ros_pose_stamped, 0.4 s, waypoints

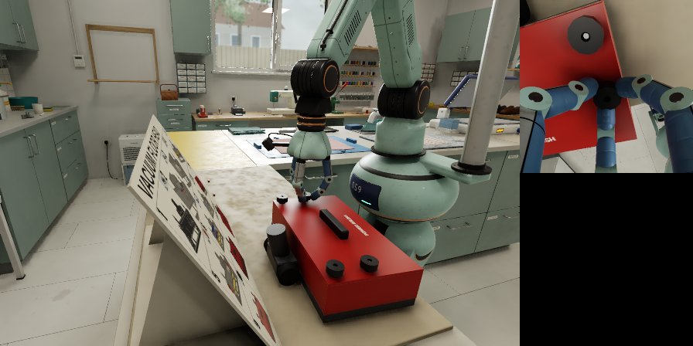R 407 188 103, 0 0 -100, -77 -64 0, 19, tips 0 -17 147, 15 9 146, -16 8 146. Base. Camera 690 705 353, -30 -90 -33, -95 31 2
pose: {position: {x: 0.4066, y: 0.1882, z: 0.1027}, orientation: {x: -0.905, y: 0.425, z: 0.001, w: 0.000}}
gripper: {position: 0.0190}
thumb: {thumb_x: 0.0000, thumb_y: -0.0169, thumb_z: 0.1468}
index: {index_x: 0.0154, index_y: 0.0090, index_z: 0.1460}
middle: {middle_x: -0.0156, middle_y: 0.0085, middle_z: 0.1461}
base: {forward: 0.0000, left: 0.0000, turn_left: 0.000}

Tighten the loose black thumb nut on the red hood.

pose: {position: {x: 0.4058, y: 0.1873, z: 0.1028}, orientation: {x: -0.910, y: 0.415, z: 0.001, w: 0.000}}
gripper: {position: 0.0064}
thumb: {thumb_x: 0.0000, thumb_y: -0.0180, thumb_z: 0.1468}
index: {index_x: 0.0164, index_y: 0.0100, index_z: 0.1461}
middle: {middle_x: -0.0167, middle_y: 0.0085, middle_z: 0.1462}
base: {forward: -0.0001, left: 0.0001, turn_left: 0.000}
